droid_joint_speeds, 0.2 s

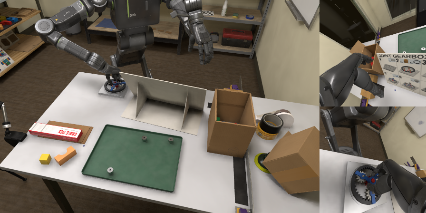R joints 43 71 -72 115 103 -61 -84, 263 -243 52, 1 1 -100, -39 92 1, 13, tips 15 28 124, 15 68 125, 6 45 63, -11 43 56, -22 42 51. L joints 72 4 -30 76 19 -103 29, 621 82 351, 0 0 -100, -100 0 0, 96, tips 15 12 123, 21 -106 124, 4 -106 125, -13 -107 122, -28 -104 102. Torso joints 306. Base. Camera 1391 -446 871, -67 31 -67, 40 92 2

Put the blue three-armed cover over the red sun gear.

[0.11, 0.11, 0.10, 0.19, 0.09, -0.13, 0.14, 0.75, 0.000, -0.039, 0.000, 0.000, 0.029, 0.000, 0.000, -0.006, 0.021, 0.001, -0.006, 0.026, -0.003, -0.001, 0.016, 0.00, 0.00, 0.00, 0.00, 0.00, 0.00, 0.00, 0.00, 0.000, 0.000, 0.000, 0.000, 0.000, 0.000, 0.000, 0.000, 0.000, 0.000, 0.000, 0.000, 0.000, 0.000, 0.000, 0.000, 0.000, 0.000, 0.00]
